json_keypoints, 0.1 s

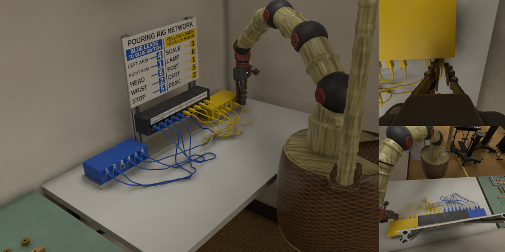R 527 -586 62, -1 0 -100, -28 -96 0, 14. Base. Camera -66 1212 864, 40 -80 -44, -90 -42 -6
{"arm": {"points": [527.7, -586.0, 182.3, 531.4, -569.7, 62.3, 522.1, -602.0, 62.3]}, "base": [0.0, 0.0, 0.000]}

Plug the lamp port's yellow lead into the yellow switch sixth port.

{"arm": {"points": [533.6, -587.6, 181.7, 538.3, -574.7, 61.7, 530.9, -601.5, 61.7]}, "base": [0.1, 0.0, 0.000]}
